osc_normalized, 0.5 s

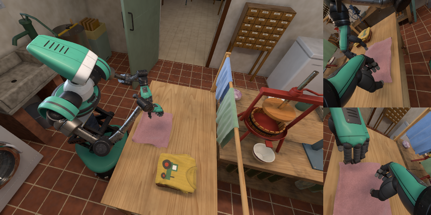R 553 25 912, -4 -5 -100, 55 83 -6, 40, tips 15 19 124, 21 74 125, 4 75 125, -13 75 122, -27 77 109. L 454 127 893, 3 -5 -100, -48 88 -6, 34, tips 15 -22 124, 21 -71 125, 4 -72 125, -13 -72 122, -28 -74 110. Base. Camera 703 -578 1732, -11 64 -76, 97 22 5

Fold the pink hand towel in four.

[0.360, 0.465, -0.212, -0.027, 0.014, 0.356, 0.16, 0.000, 0.000, 0.000, 0.000, 0.000, 0.000, 0.000, 0.000, 0.000, 0.000, 0.000, 0.000, 0.000, 0.000, 0.000, 0.039, -0.016, -0.147, -0.028, -0.007, -0.400, 0.28, 0.000, 0.000, 0.000, 0.000, 0.000, 0.000, 0.000, 0.000, 0.000, 0.000, 0.000, 0.000, 0.000, 0.000, 0.000, 0.000, 0.000, 0.000]
